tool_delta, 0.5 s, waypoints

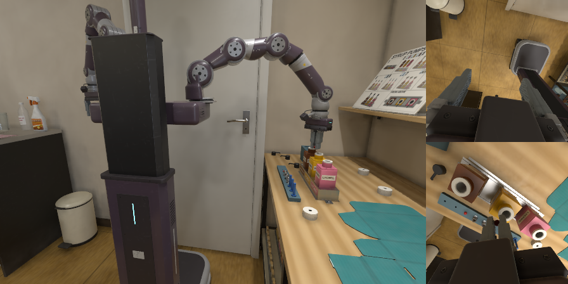R 451 219 840, -1 100 1, 56 1 -83, 10. L -643 94 1104, 0 100 0, 98 0 -19, 94. Base. Camera 394, 0 23 97, 100 1 0

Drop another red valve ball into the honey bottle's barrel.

R500518517499500500496 L500499500 B500501500
